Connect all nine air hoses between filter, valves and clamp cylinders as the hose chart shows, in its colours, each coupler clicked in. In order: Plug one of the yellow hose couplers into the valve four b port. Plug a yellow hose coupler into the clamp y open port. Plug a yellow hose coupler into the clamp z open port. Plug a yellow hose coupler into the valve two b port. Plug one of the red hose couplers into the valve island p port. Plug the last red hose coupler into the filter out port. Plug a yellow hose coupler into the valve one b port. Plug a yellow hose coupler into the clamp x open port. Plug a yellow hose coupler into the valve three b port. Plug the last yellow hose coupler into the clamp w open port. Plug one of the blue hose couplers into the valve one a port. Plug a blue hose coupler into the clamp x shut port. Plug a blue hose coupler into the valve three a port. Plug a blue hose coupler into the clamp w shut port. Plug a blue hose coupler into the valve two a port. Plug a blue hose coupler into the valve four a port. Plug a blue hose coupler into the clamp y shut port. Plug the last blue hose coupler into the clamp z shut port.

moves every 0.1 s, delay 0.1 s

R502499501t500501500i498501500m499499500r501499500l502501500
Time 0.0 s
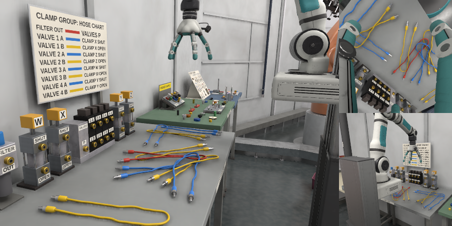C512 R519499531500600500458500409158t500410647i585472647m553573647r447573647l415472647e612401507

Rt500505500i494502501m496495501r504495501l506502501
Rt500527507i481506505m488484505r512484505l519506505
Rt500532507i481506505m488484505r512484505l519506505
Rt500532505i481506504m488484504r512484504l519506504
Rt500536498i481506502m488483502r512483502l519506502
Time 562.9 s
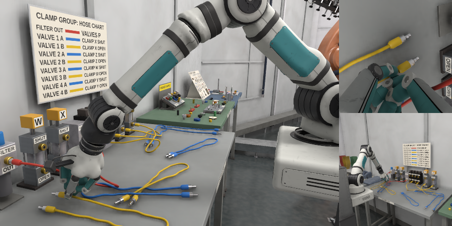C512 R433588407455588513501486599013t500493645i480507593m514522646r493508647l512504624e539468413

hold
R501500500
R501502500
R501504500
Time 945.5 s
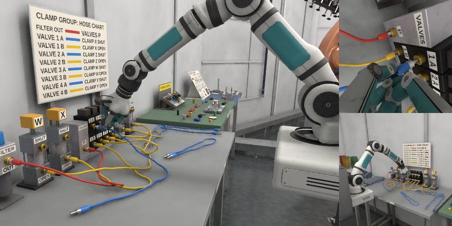C512 R438565487452586517506484598016t500490648i480506593m516522646r494509647l512504625e551460445

R500496502499500497500
R500497501
R499498501
R498498501499500500500
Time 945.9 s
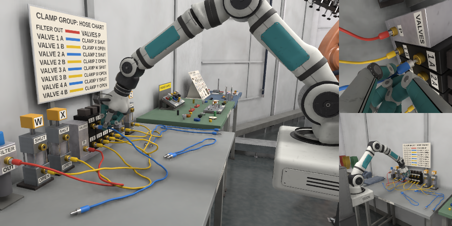C512 R438564488455588516505485599016t500490648i480506593m516522646r494509647l512504625e550461445

R498498502
R498499502500500500500
Rt500503498
Rt500505497
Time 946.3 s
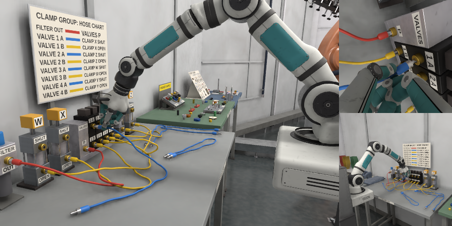C512 R437564488456589515505485599016t500489648i480506593m516522646r493508647l512504625e549462446

Rt500508495
Rt500513492
Rt500516490r504498498
Rt500518489r507496497
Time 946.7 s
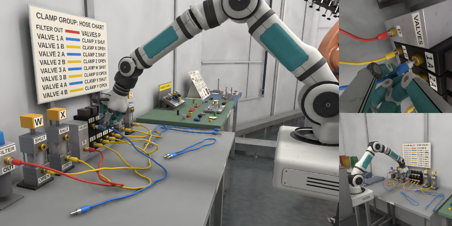C512 R437564488456589515505485599015t500490647i480506593m516522646r493507647l512504625e549462446

Rt500518488r510494496
R499499501t500518488r510494497
R497499501r511495496
R496498502t500518488r513494495
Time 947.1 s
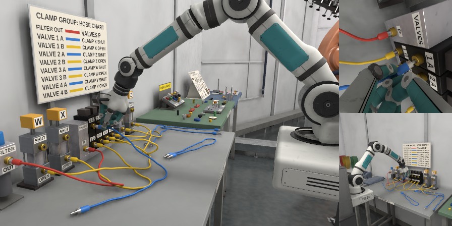C512 R437564488456589515505485599015t500491647i480506593m516522646r493507647l512504625e549462446

R497498501t500518489r515493492
R498498501r516492491
R497498501t500517489r518492489
hold
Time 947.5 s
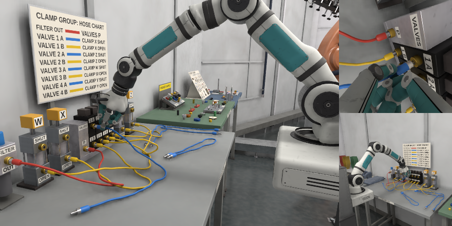C512 R436564488456589515505485599014t500491648i480506593m516522646r494507648l512504625e548462446

hold
R497498502
hold
R496497502
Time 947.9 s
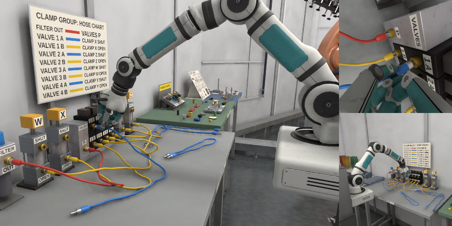C512 R436564488456589515505485599014t500491648i480506593m516522646r494507647l512504625e548463446

R495497502
R494498503t500503497r504497498
R493498503r506495496
R493498503t500503497r509493494
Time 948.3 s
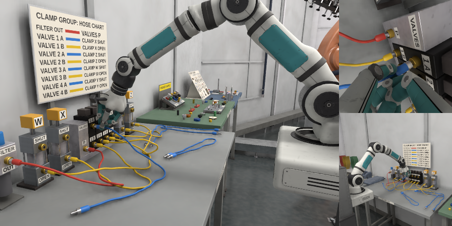C512 R435564488457589515505485599015t500489648i480506593m516522646r492506647l512504625e548463446

R494498503t500507495r515493491
R494498503t500510493r519494489
R494498503t500514491r520493489
R495498502
